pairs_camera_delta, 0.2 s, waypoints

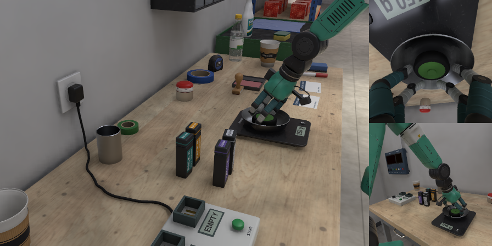R 228 -26 1038, -35 68 64, -63 34 -70, 76, tips 18 -43 147, 18 50 147, -18 20 144, -18 -20 144. Camera 484, 1 -90 -44

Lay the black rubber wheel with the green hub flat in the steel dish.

position x=+0 y=+0 z=+0 grip=-1 thumb thumb_x=+0 thumb_y=-5 thumb_z=+0 index index_x=+0 index_y=-4 index_z=+0 middle middle_x=+0 middle_y=+0 middle_z=+0 ring ring_x=+0 ring_y=+0 ring_z=+0
